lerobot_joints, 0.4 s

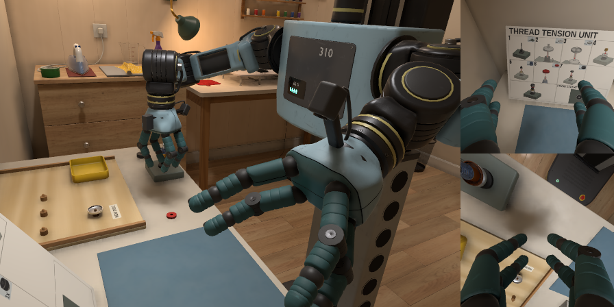R joints 61 47 -64 120 -106 102 127, 402 -152 102, 0 1 -100, -50 86 0, 28, tips 19 -22 131, 19 22 131, -19 22 131, -19 -22 131. L joints 88 105 -88 143 -143 51 -24, 480 361 250, 88 9 -47, 11 -99 0, 112, tips 19 66 131, 19 -66 131, -19 -66 131, -19 66 131. Torso joints 626. Base. Camera 603 543 428, -44 -81 -38, -89 46 6
{"right_j1.pos": 61.0, "right_j2.pos": 46.7, "right_j3.pos": -64.4, "right_j4.pos": 119.7, "right_j5.pos": -105.6, "right_j6.pos": 102.1, "right_j7.pos": 126.7, "right_grip.pos": 25, "right_thumb_x.pos": 18.7, "right_thumb_y.pos": -21.9, "right_thumb_z.pos": 131.4, "right_index_x.pos": 18.6, "right_index_y.pos": 22.0, "right_index_z.pos": 131.1, "right_middle_x.pos": -18.6, "right_middle_y.pos": 21.6, "right_middle_z.pos": 131.3, "right_ring_x.pos": -18.6, "right_ring_y.pos": -21.8, "right_ring_z.pos": 131.3, "left_j1.pos": 87.7, "left_j2.pos": 104.5, "left_j3.pos": -87.8, "left_j4.pos": 143.3, "left_j5.pos": -143.1, "left_j6.pos": 50.8, "left_j7.pos": -24.4, "left_grip.pos": 100, "left_thumb_x.pos": 18.5, "left_thumb_y.pos": 66.1, "left_thumb_z.pos": 131.1, "left_index_x.pos": 18.6, "left_index_y.pos": -66.1, "left_index_z.pos": 131.0, "left_middle_x.pos": -18.6, "left_middle_y.pos": -66.1, "left_middle_z.pos": 131.0, "left_ring_x.pos": -18.6, "left_ring_y.pos": 66.1, "left_ring_z.pos": 131.0, "t1.pos": 625.8, "forward.pos": 0.0, "left.pos": 0.0, "turn_left.pos": 0.0}

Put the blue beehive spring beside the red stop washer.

{"right_j1.pos": 59.2, "right_j2.pos": 61.4, "right_j3.pos": -59.3, "right_j4.pos": 125.8, "right_j5.pos": -99.8, "right_j6.pos": 100.7, "right_j7.pos": 119.4, "right_grip.pos": 25, "right_thumb_x.pos": 18.7, "right_thumb_y.pos": -21.8, "right_thumb_z.pos": 131.4, "right_index_x.pos": 18.6, "right_index_y.pos": 22.4, "right_index_z.pos": 131.2, "right_middle_x.pos": -18.6, "right_middle_y.pos": 21.9, "right_middle_z.pos": 131.4, "right_ring_x.pos": -18.6, "right_ring_y.pos": -22.0, "right_ring_z.pos": 131.4, "left_j1.pos": 87.7, "left_j2.pos": 104.4, "left_j3.pos": -87.8, "left_j4.pos": 143.3, "left_j5.pos": -143.1, "left_j6.pos": 50.9, "left_j7.pos": -24.4, "left_grip.pos": 100, "left_thumb_x.pos": 18.5, "left_thumb_y.pos": 66.1, "left_thumb_z.pos": 131.0, "left_index_x.pos": 18.6, "left_index_y.pos": -66.1, "left_index_z.pos": 131.0, "left_middle_x.pos": -18.6, "left_middle_y.pos": -66.1, "left_middle_z.pos": 131.0, "left_ring_x.pos": -18.6, "left_ring_y.pos": 66.1, "left_ring_z.pos": 131.0, "t1.pos": 625.8, "forward.pos": -0.1, "left.pos": 0.1, "turn_left.pos": 0.0}
